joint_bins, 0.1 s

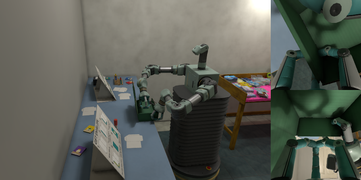R joints 87 25 -97 95 -76 42 73, 506 85 104, -2 78 -63, -86 31 40, 0, tips 0 -6 132, 5 4 133, -5 3 133. L joints 77 36 -92 131 -162 110 -32, 442 122 19, 37 -3 -93, -3 -100 2, 6, tips 0 14 132, 4 -8 131, -7 -8 131. Torso joints 256. Base. Camera 788 1516 896, -12 -91 -40, -99 13 0

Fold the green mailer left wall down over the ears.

131 140 127 134 128 136 118 0 128 123 131 133 131 132 123 131 133 135 129 131 125 142 127 124 15 128 130 128 130 128 128 127 128 128 128 128 128 128
